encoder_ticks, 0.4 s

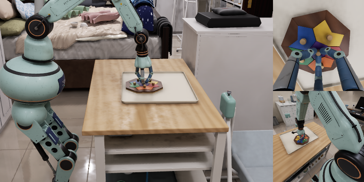R joints 2 40 102 7 27 35, 504 -2 35, 7 5 -100, 74 -68 2, 10, tips 0 -13 146, 11 6 145, -11 6 145. Torso joints 275. Base. Camera 368 -1632 661, 5 92 -39, 100 -5 1
2066,2503,3203,2128,2352,2442,10,0,-13,146,11,6,145,-11,6,145,275,0,0,2048

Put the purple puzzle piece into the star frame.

2066,2503,3203,2128,2351,2442,24,0,-21,146,18,10,146,-18,10,146,275,0,0,2048
